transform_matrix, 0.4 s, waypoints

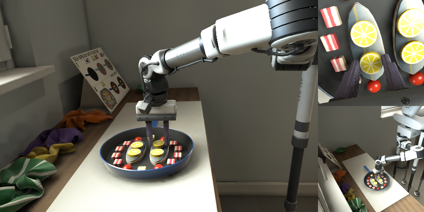R 636 116 51, 0 0 -100, 100 1 0, 35. Base. Camera 538 806 391, 12 -94 -31, -99 -11 -6
matrix: -0.008 1.000 -0.001 0.636 1.000 0.008 0.000 0.116 0.000 -0.001 -1.000 0.051; gripper: 0.035
base: 0.000 0.000 0.000

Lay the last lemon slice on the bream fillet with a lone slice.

matrix: -0.009 1.000 0.000 0.636 1.000 0.009 -0.001 0.116 -0.001 0.000 -1.000 0.046; gripper: 0.053
